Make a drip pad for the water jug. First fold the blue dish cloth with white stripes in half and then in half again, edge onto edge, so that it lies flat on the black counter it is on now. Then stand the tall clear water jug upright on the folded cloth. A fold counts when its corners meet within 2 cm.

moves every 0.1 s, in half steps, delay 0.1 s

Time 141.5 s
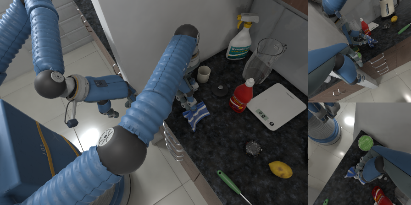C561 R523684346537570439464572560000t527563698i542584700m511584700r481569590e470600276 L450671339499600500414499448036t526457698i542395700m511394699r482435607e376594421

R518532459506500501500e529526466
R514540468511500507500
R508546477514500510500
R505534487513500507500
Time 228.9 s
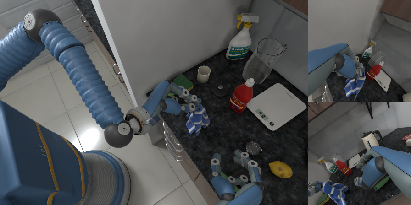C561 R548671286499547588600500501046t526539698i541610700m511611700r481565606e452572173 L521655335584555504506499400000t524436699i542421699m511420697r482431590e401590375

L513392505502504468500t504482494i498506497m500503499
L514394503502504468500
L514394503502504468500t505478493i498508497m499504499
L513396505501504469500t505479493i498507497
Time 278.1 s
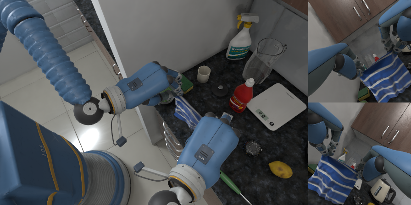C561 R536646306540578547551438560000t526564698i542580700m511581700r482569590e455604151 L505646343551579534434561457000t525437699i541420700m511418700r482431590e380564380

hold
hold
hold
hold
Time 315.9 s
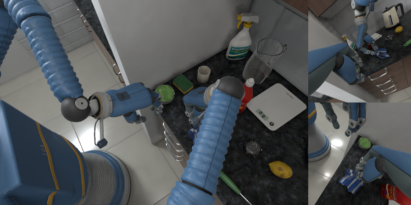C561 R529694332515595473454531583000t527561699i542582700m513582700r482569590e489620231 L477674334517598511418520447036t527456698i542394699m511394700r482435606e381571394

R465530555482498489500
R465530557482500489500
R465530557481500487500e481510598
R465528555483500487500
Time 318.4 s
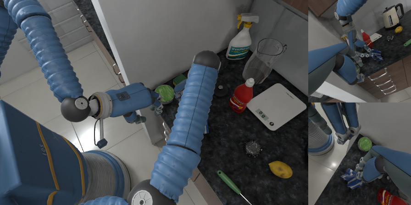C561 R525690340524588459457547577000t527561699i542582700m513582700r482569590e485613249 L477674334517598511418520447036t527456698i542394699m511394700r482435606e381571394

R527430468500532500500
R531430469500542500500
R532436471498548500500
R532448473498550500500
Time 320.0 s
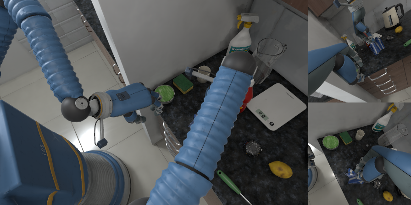C561 R537673328477588459544547577000t526561699i542582700m513583700r482569590e483602239 L477674334517598511418520447036t527456698i542394699m511394700r482435606e381571394

R516494485500550500500e500504502
R516496485498552500500e499506504
R514496485499552498500e501506502
R514498485499550498500
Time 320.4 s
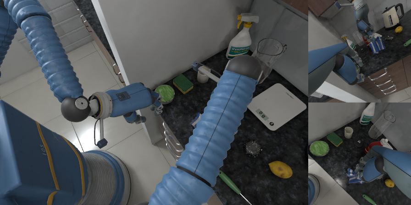C561 R540673326466588467564547561000t526561699i542582700m513583700r482569590e483601237 L477674334517598511418520447036t527456698i542394699m511394700r482435606e381571394

R512498486499542498500
hold
hold
hold
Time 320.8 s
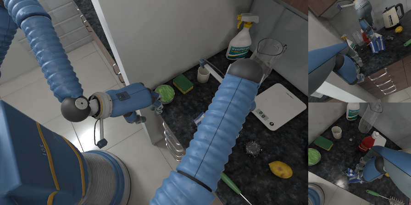C561 R542673324460588475576547546000t526561699i542582700m513583700r482569590e483600235 L477674334517598511418520447036t527456698i542394699m511394700r482435606e381571394

hold
hold
hold
R496512499497500505500
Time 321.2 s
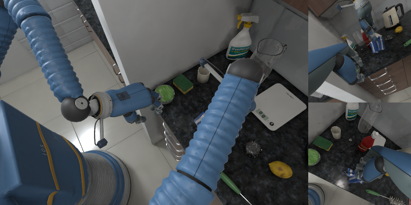C561 R542673324461588475576547545000t526561699i542582700m513583700r482569590e483599235 L477674334517598511418520447036t527456698i542394699m511394700r482435606e381571394

R496528499496500509500
R496546499492500515500
R494552499490500516500
R494554499490500516500
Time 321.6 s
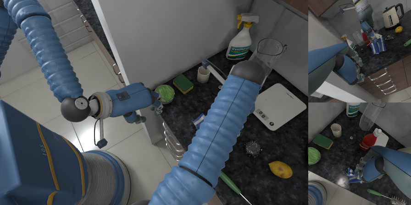C561 R541678324456586473573552544000t526561699i542582700m513583700r482569590e483602238 L477674334517598511418521447036t527456698i542394699m511394700r482435606e381571394

R492550498490500514500
R487542495491500510500
R478532490492500508500
R469520484e508522502
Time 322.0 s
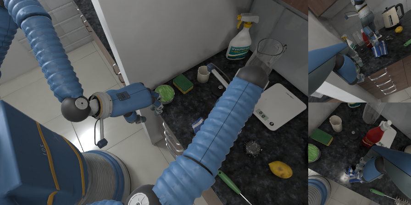C561 R540686323449580469568560541000t526561699i542582700m513583700r482569590e484608246 L477674334517598511418520447036t527456698i542394699m511394700r482435606e381571394

R464510481
R463504476500500502500
R460500478
R462500478499502504500
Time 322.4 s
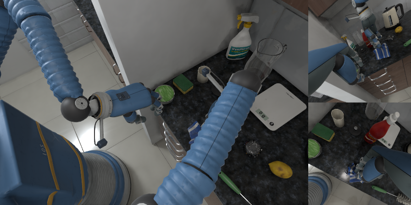C561 R535688320448579467568562540000t526561699i542582700m513583700r482569590e485608241 L477674334517598511418520447036t527456698i542394699m511394700r482435606e381571394

R462502480
R460502480
R462502480497500503500
R471500484
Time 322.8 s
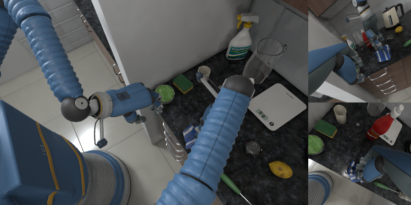C561 R529689317447578467567563540000t526561699i542582700m513583700r482569590e485606234 L477674335517598511418520447036t527456698i542394699m511394700r482435606e381571394

hold
hold
hold
R498496501500500502500
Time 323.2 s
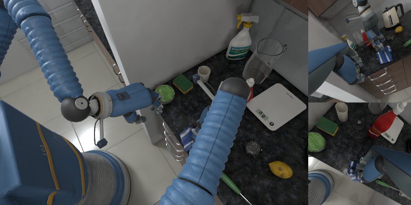C561 R527689315446577466567563539000t526561699i542582700m513583700r482569590e485605231 L477674334517598511418520447036t527456698i542394699m511394700r482435606e381571394

hold
hold
R496496499
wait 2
R485500492503500495500e504510483
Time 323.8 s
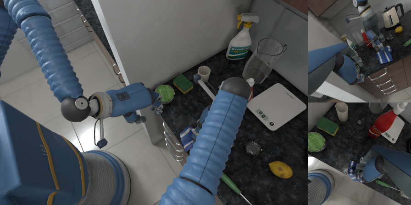C561 R527689315446577466566564539000t526561699i542582700m513583700r482569590e485606232 L477674334517598511418520447036t527456698i542394699m511394700r482435606e381571394

R473506485506500491500
R462508478510500486500
R458510477510500484500
R456510477511500482500
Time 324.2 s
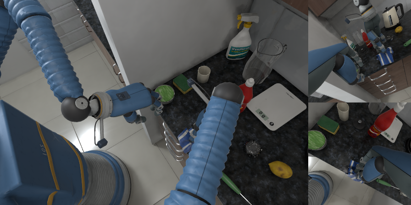C561 R524691313450581469569559541000t526561699i542582700m513583700r482569590e485605225 L477674334517598511418520447036t527456698i542394699m511394700r482435606e381571394

R458512477513500483500
R458516477514500479500e492502418
R458518477517500475500
R456520479519500472500
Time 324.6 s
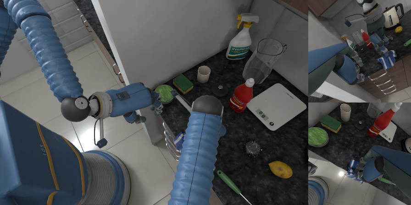C561 R518694310460588474576548545000t526561699i542582700m513583700r482569590e483602211 L477674334517598511418520447036t527456698i542394699m511394700r482435606e381571394

R456520479520500470500
R454522478520500470500
R455520481519500472500
R466514487513500481500
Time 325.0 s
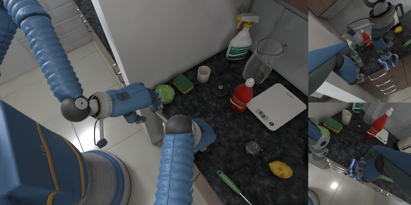C561 R513698307477596484583528549000t526561699i542582700m513583700r482569590e480602196 L477674334517598511418520447036t527456698i542394699m511394700r482435606e381571394

R479506495
hold
hold
hold
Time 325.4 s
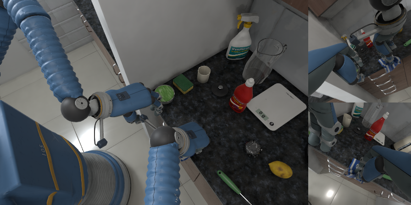C561 R510700306484598489584520550000t526561699i542582700m513583700r482569590e478603189 L477674334517598511418520447036t527456698i542394699m511394700r482435606e381572394

hold
hold
hold
hold
hold
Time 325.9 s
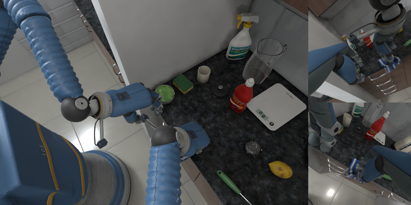C561 R510700306483598489584521550000t526561699i542582700m513583700r482569590e479603189 L477674334517598511418520447036t527456698i542394699m511394700r482435606e381572394

R505500503502500499500
R515504508503500495500e507516506
R522508512504500493500
R525510515504500493500
R527508517506500493500
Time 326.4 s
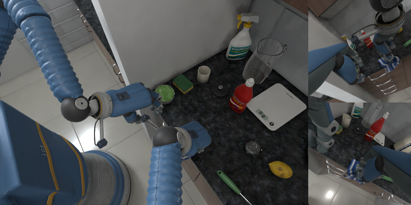C561 R513701307485598490584518550000t526561699i542582700m513583700r482569590e479604190 L477674334517598511418520447036t527456698i542394699m511394700r482435606e381572394

R528506519506500491500
R530502520507500489500
R530498522507500487500
R530496522507500487500
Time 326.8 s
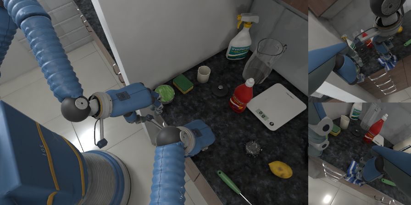C561 R518703310489599493585513551000t526561699i542582700m513583700r482569590e480605191 L477674334517598511418520447036t527456698i542394699m511394700r482435606e381572394

R530496522507500487500
R530496520507500489500e509516513
R532496520507500489500
R530498520507500489500
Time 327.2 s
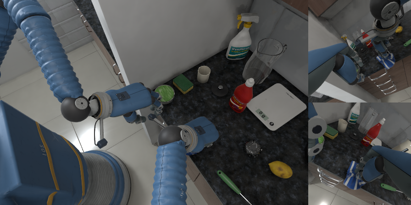C561 R524703314495600496586507551000t526561699i542582700m513583700r482569590e480605193 L477674334517598511418521447036t527456698i542394699m511394700r482435606e381572394

R530498520507500487500
hold
R510498509
hold
